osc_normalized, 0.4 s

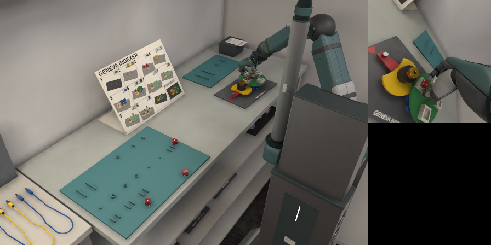R 330 553 81, 29 -3 -96, 8 100 -1, 15, tips 14 26 124, 15 68 125, 6 45 63. Base. Camera -1056 -229 960, 60 53 -60, 65 -76 -1

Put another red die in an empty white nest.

[0.108, -0.009, 0.176, 0.000, 0.001, -0.044, 0.68, 0.000, 0.000, 0.000, 0.000, 0.000, 0.000, 0.000, -0.007, 0.038, 0.000, 0.000, 0.000]
